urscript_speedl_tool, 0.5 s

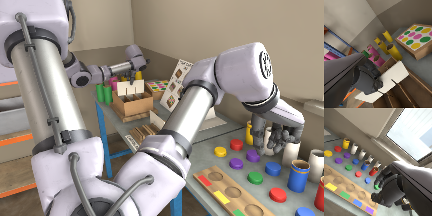R 219 301 454, 0 100 1, 89 -1 45, 21, tips 15 29 124, 22 65 125, 5 65 125, -11 40 66, -27 37 60. L -195 422 1345, -10 99 5, 38 8 -92, 0, tips 15 -40 124, 21 -53 125, 5 -52 125, -12 -43 56, -28 -40 51. Base. Camera 1374, -2 40 92, 100 4 0

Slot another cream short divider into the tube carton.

speedl(in_tool([0.000, 0.000, 0.000, 0.00, 0.00, 0.00]), a=5) # right
rq_move(200) # right
set_thumb([0.000, 0.000, 0.000]) # right
set_index([0.000, 0.000, 0.000]) # right
set_middle([0.000, 0.000, 0.000]) # right
set_ring([0.000, 0.000, 0.000]) # right
set_little([0.000, 0.000, 0.000]) # right
speedl(in_tool([-0.005, 0.004, 0.032, 0.01, 0.12, -0.01]), a=5) # left
rq_move(255) # left
set_thumb([0.000, 0.000, 0.000]) # left
set_index([0.000, 0.000, 0.000]) # left
set_middle([0.000, 0.000, 0.000]) # left
set_ring([0.000, 0.000, 0.000]) # left
set_little([0.000, 0.000, 0.000]) # left
set_base([0.000, 0.000, 0.000])
